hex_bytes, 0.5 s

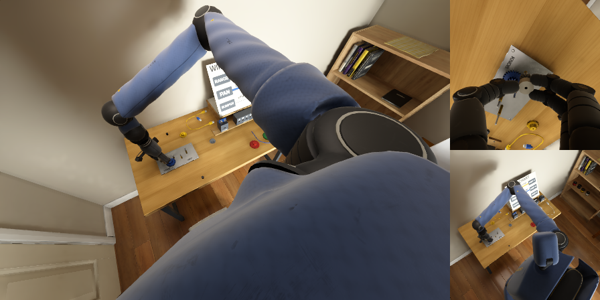R -348 741 408, 4 100 9, -86 -1 51, 17, tips 0 -21 158, 15 18 160, -15 18 160. Base. Camera 806, 0 85 53, 100 0 0

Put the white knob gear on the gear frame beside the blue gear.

80E80088F800800800FC9800800800800800800800800800800800800
